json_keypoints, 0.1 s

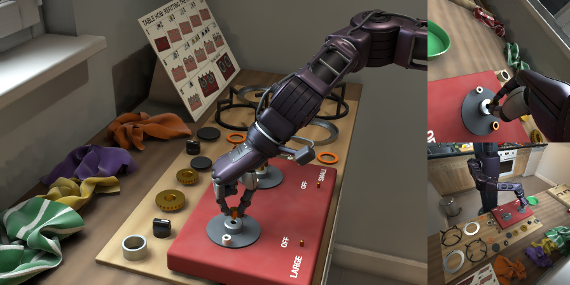R 493 186 102, 0 0 -100, 76 65 -1, 4, tips 13 27 104, 13 48 105, 5 38 53, -8 36 47, -18 35 43. Base. Camera 201 756 586, 44 -76 -49, -87 -50 0
{"arm": {"points": [493.5, 186.5, 222.3, 484.0, 178.2, 102.4, 502.1, 193.7, 102.3], "thumb": [13.0, 26.7, 104.1], "index": [13.4, 48.2, 105.3], "middle": [5.5, 38.2, 52.8], "ring": [-8.3, 35.6, 47.0], "little": [-18.4, 34.7, 43.1]}, "base": [0.0, 0.0, 0.000]}

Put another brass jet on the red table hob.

{"arm": {"points": [492.2, 186.7, 220.9, 484.3, 179.6, 100.9, 499.5, 192.6, 100.9], "thumb": [14.7, 38.5, 100.2], "index": [15.1, 36.4, 100.7], "middle": [5.5, 38.4, 52.5], "ring": [-8.3, 35.9, 46.5], "little": [-18.1, 35.0, 43.2]}, "base": [0.0, -0.1, 0.000]}
